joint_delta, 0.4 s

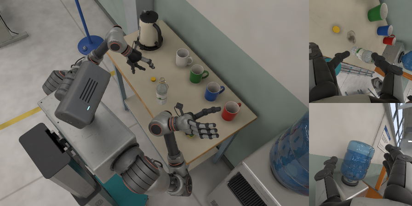R joints 19 16 -42 139 -90 -89 100, 402 -310 414, 57 -70 44, -82 -41 40, 119, tips 0 -69 145, 23 67 147, 0 67 146, -23 67 146. L joints 30 35 -9 122 -116 98 -24, 510 190 196, 42 -48 -77, 27 -74 61, 54, tips 0 37 144, 23 -100 131, 0 -35 146, -23 -100 132. Torso joints 730. Base. Camera -36 -457 1206, 35 39 -85, 72 -69 -2

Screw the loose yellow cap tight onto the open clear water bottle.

R382653417504622632737501t500500500i500500500m500500500r500500500 L529530426471454506691501t500500500i500497497m500500500r500497497 B500500500
